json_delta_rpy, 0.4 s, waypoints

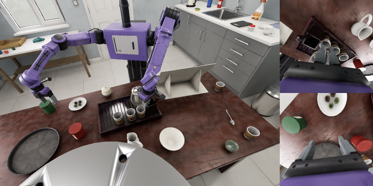R 616 -424 204, 0 0 -100, -12 99 0, 78. L 520 241 221, -9 -15 -98, 87 -49 0, 15. Base. Camera 1025 382 834, -67 -23 -70, -25 96 -8

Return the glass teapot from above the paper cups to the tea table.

{"right": {"position": {"x": -0.4, "y": -0.2, "z": 0.2}, "rotation": {"roll": 0.1, "pitch": -0.1, "yaw": 0.0}}, "left": {"position": {"x": 76.9, "y": 123.5, "z": 2.4}, "rotation": {"roll": -0.3, "pitch": 0.3, "yaw": 21.4}, "grip": 0.00}}
